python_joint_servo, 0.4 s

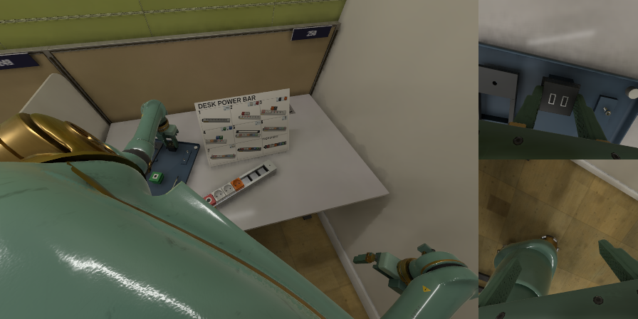R joints 5 -1 14 104 131 131 118, 358 -311 801, 0 0 -100, 0 -100 0, 110. L joints 15 34 34 58 55 -107 19, 313 638 792, -1 -1 -100, 48 -88 0, 43. Torso joints 399. Base. Head 37 56. Camera 103 44 1424, 45 34 -83, 61 -80 0
right.servo_j([0.088, -0.022, 0.238, 1.812, 2.279, 2.290, 2.062])
right.gripper.move(0.110)
left.servo_j([0.253, 0.602, 0.599, 1.014, 0.963, -1.870, 0.326])
left.gripper.move(0.043)
torso.move(0.399)
base.move(0.000, 0.000, 0.000)
head.move(0.650, 0.970)

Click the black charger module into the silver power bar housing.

left.servo_j([0.242, 0.591, 0.642, 1.125, 1.017, -2.014, 0.405])
left.gripper.move(0.033)
